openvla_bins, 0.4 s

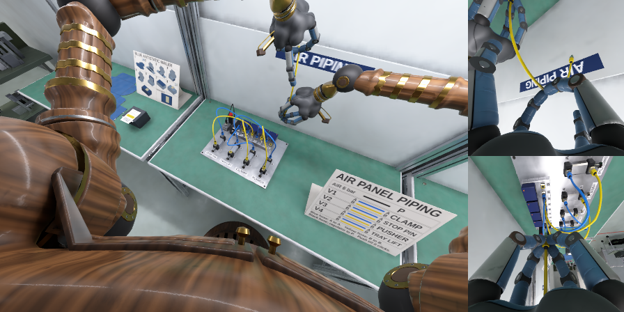R 241 -193 759, -43 19 88, -90 -3 -44, 10, tips 0 -15 178, 15 0 178, 1 15 177, -15 -1 177. L 241 -388 590, 55 7 83, -82 -17 55, 0, tips 0 8 163, 116 0 177, -1 -9 163, -115 0 177. Base. Camera 872, 0 -50 -86

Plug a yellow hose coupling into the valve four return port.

125 148 165 124 144 135 0 128 128 128 128 128 128 127 128 128 128 128 128 122 149 174 148 163 171 1 128 128 128 128 128 128 128 128 128 128 128 128 128 128 128
